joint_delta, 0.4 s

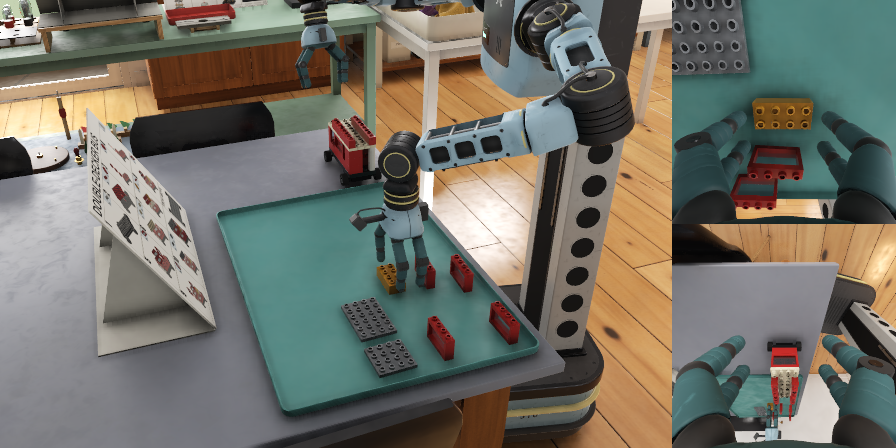R joints 59 57 -52 98 -86 95 23, 471 -240 919, -8 33 -94, -97 -22 1, 80, tips 19 -48 131, 19 48 131, -19 48 131, -19 -48 131. L joints 59 86 -80 108 -99 71 -54, 389 419 796, 0 0 -100, 22 -98 0, 78, tips 19 47 131, 19 -47 131, -19 -46 131, -19 47 131. Torso joints 653. Base. Camera 574 1417 1510, -6 -85 -52, -100 9 -3

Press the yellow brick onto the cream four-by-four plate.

R500500500500500500500501t500500500i500500500m500500500r500500500 L491491494491491486502499t500500500i500500500m500500500r500499500 B500500500
